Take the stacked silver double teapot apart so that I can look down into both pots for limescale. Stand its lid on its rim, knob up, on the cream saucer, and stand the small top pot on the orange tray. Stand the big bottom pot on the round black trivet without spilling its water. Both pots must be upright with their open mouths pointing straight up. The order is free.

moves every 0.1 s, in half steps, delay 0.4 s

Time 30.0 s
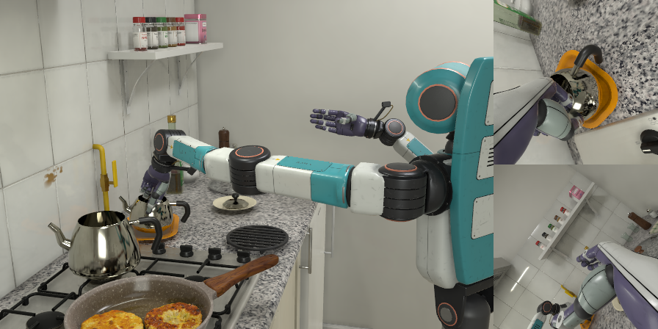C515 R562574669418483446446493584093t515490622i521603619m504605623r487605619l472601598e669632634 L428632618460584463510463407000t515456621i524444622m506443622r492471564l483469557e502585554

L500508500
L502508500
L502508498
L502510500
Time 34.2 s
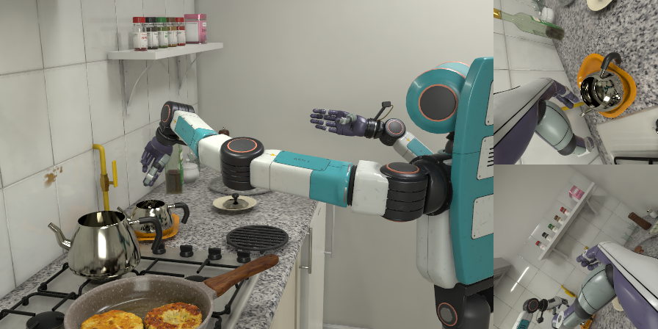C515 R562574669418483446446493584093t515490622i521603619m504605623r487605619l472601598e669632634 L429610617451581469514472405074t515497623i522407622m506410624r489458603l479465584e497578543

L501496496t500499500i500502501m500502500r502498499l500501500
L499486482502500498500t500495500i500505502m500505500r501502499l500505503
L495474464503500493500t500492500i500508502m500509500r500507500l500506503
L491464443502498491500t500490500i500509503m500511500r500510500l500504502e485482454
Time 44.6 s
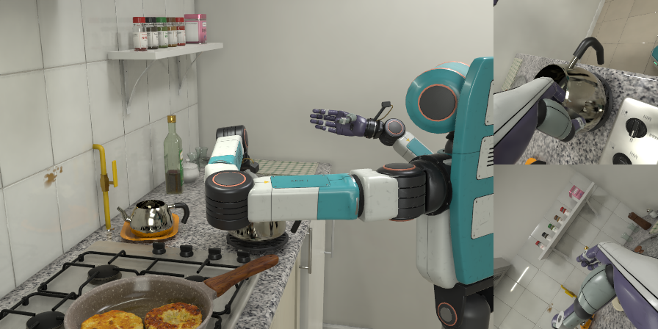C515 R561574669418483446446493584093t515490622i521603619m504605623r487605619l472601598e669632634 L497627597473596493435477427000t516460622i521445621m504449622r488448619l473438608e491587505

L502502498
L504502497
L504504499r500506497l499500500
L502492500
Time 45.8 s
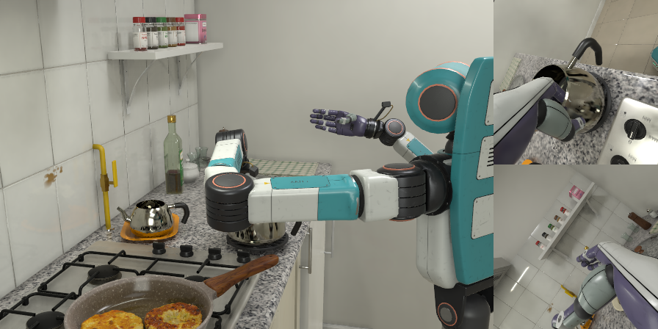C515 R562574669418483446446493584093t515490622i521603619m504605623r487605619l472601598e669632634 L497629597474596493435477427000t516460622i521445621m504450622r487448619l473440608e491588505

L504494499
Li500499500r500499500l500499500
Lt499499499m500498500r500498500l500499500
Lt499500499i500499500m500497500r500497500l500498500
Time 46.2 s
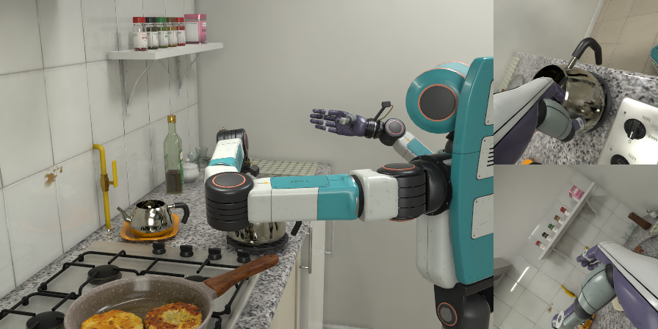C515 R562574669418483446446493584093t515490622i521603619m504605623r487605619l472601598e669632634 L497629597473596491435475428000t516460622i521445621m504449623r487448619l473441608e491588506

L502494498t499504499i500495501m500492500r500493500l501497500
L506482501t498507499i500491501m500489501r500489500l498490500
L513466504t498510499i500487500m500488500r500489500l499487500
L520452509t499510500i500486500m500487501r500488501l499486499
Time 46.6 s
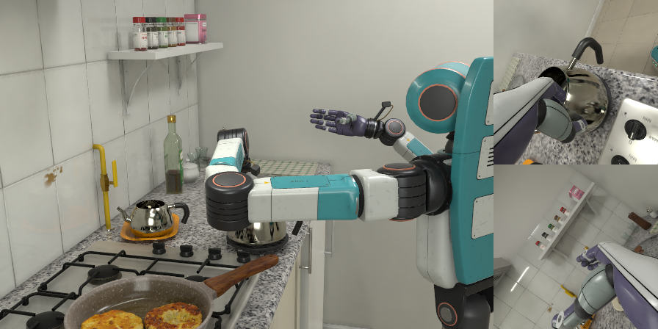C515 R562574669418483446446493584093t515490622i521603619m504605623r487605619l472601598e669632634 L497629597473596492436476427004t517464623i521442622m504448622r487447619l473439608e491588506

L523442512t500510500i500489500m500488500r500489501l501488498
L526438511t500510500i500491500m500488500r500488500l501490498
L530436509t500509500i500494500m500490500r500490500l500492498
L542434496i500497500m500494500l500496499
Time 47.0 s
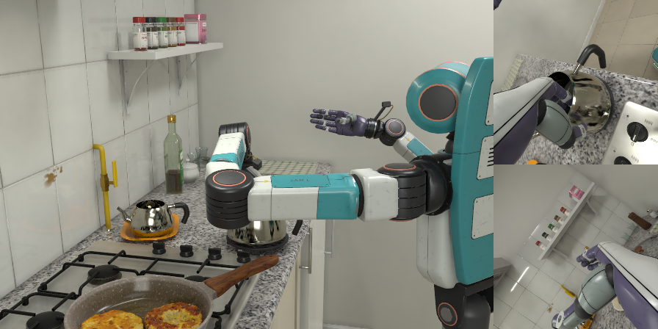C515 R562574669418483446446493584093t515490622i521603619m504605623r487605619l472601598e669632634 L499625598474596493435477427020t515470622i521433623m504437623r487437619l472430608e491587506

L556434484l500499500
L568436469i500501500l500502500e502470498
L574438460l500502501e503470493
L576442458l500502501e503472495
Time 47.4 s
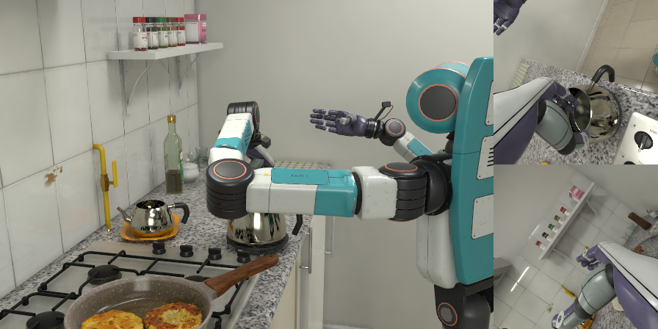C515 R562574669418483446446493584093t515490622i521603619m504605623r487605619l472601598e669632634 L505610600474596493435477427048t515483622i521420623m504421623r487422619l472415606e491583512

L570448461l500502501
L555458468
L540468476
L522482488
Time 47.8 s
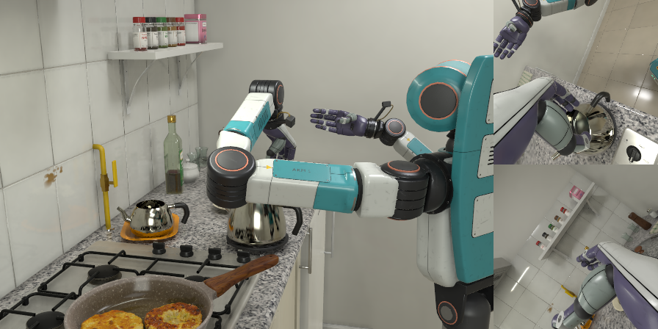C515 R562574669418482446446493584093t515490622i521603619m504605623r487605619l472601598e669632634 L520596593473596493435477427050t515485622i521420623m504420623r487420620l472416606e491577511

hold
L500500500
hold
hold
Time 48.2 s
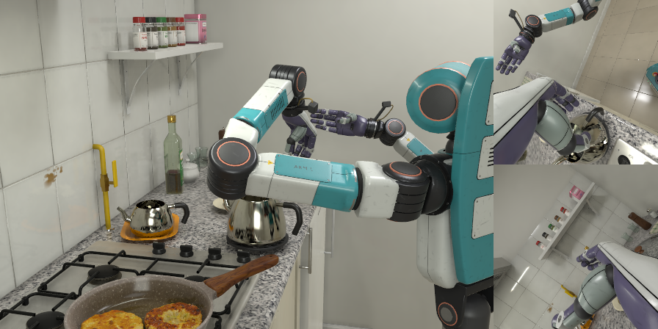C515 R562574669418483446446492584093t515490622i521603619m504605623r487605619l472601598e669632634 L531588587473596493435477427050t515485622i521420623m504420623r487420620l472418606e491573512

hold
hold
hold
hold
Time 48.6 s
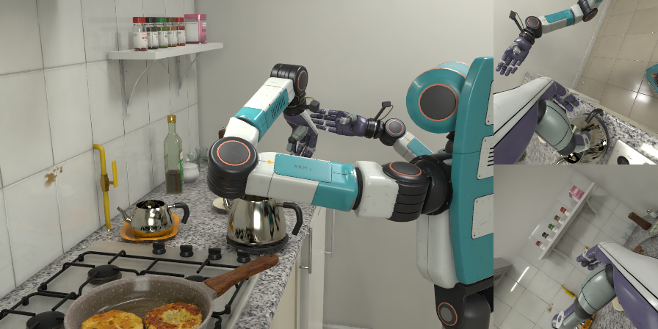C515 R562574669418483446446493584093t515490622i521603619m504605623r487605619l472601598e669632634 L532588587474596493435477427050t515485622i521420623m504420623r487420620l472418606e492573512

hold
hold
hold
hold
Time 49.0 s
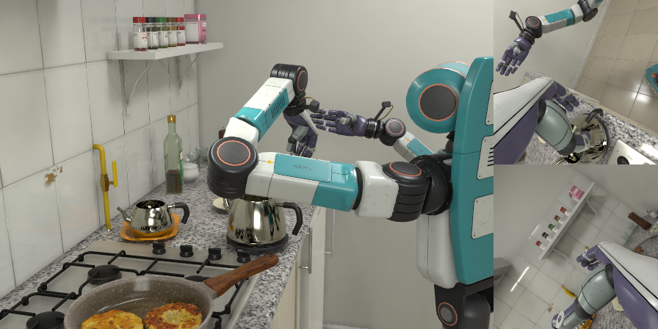C515 R562574669418483446446493584093t515490622i521603619m504605623r487605619l472601598e669632634 L532588587474596493435477427050t515485622i521420623m504420623r487420620l472418606e492573512

hold
hold
hold
hold
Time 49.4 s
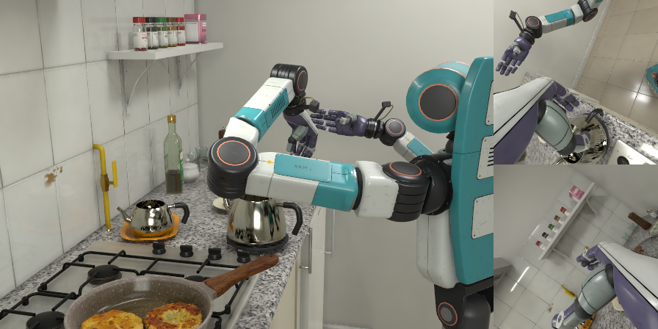C515 R562574669418483446446493584093t515490622i521603619m504605623r487605619l472601598e669632634 L532588587474596493435477427050t515485622i521420623m504420623r487420620l472418606e492573512

hold
hold
hold
hold
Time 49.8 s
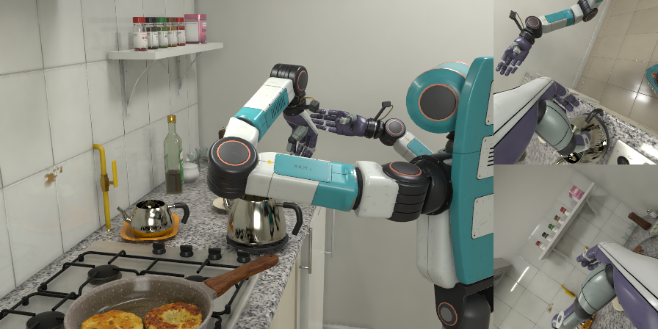C515 R562574669418483446446493584093t515490622i521603619m504605623r487605619l472601598e669632634 L532588587474596493435477427050t515485622i521420623m504420623r487420620l472418606e492573512

done
